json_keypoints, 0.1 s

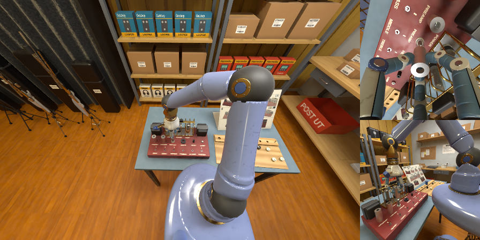R 403 198 169, 0 0 -100, 100 0 0, 20, tips 0 -19 146, 17 9 146, -14 8 145. Base. Head 0 52. Camera 15 151 794, 61 0 -79, 0 -100 0
{"arm": {"points": [403.3, 197.7, 289.4, 383.0, 198.2, 169.4, 423.2, 198.4, 169.3], "thumb": [0.0, -18.9, 146.2], "index": [17.1, 8.7, 146.1], "middle": [-13.9, 8.2, 145.1]}, "base": [0.0, 0.0, 0.000], "head": [0.001, 0.909]}

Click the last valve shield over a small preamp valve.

{"arm": {"points": [405.3, 194.0, 285.1, 391.5, 197.7, 165.3, 416.6, 197.8, 165.0], "thumb": [0.0, -2.9, 138.8], "index": [-3.4, -4.9, 133.8], "middle": [4.7, -1.3, 134.1]}, "base": [0.1, 0.1, 0.000]}
